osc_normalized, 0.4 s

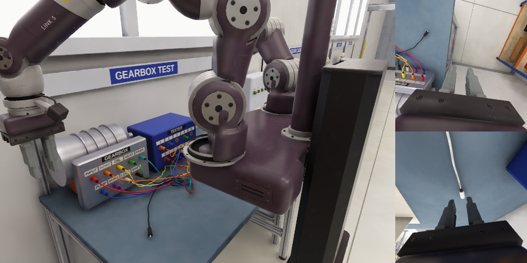R 443 -411 922, 18 -40 -90, 92 40 1, 28. L 328 422 1176, 0 0 -100, -1 100 0, 25. Base. Camera -201 578 1431, 58 -73 -36, -79 -62 0

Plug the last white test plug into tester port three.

[0.045, -0.061, -0.125, 0.000, 0.000, 0.000, 0.41, 0.001, 0.001, -0.001, 0.000, 0.000, 0.000, 0.47, 0.000, 0.000, 0.000]
